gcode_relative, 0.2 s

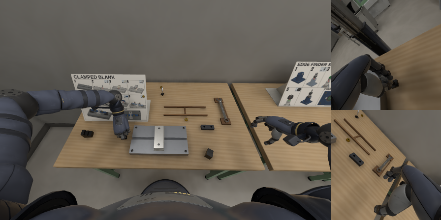R 350 -430 191, 0 0 -100, 98 17 0, 69, tips 15 4 125, 24 89 126, 7 89 125, -10 41 66, -22 39 60. L 411 234 60, -4 -1 -100, 98 20 -4, 0, tips 14 -38 124, 25 -52 126, 6 -51 125, -10 -42 58, -22 -41 52. Base. Camera 124 -1 683, 59 -1 -80, -1 -100 0

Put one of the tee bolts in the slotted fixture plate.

T1 G91 G1 X0.0 Y0.0 Z0.0 A0.0 B0.0 C0.0 S69.5
T2 G91 G1 X-3.6 Y-14.9 Z-1.3 A0.1 B0.2 C-9.2 S0.0
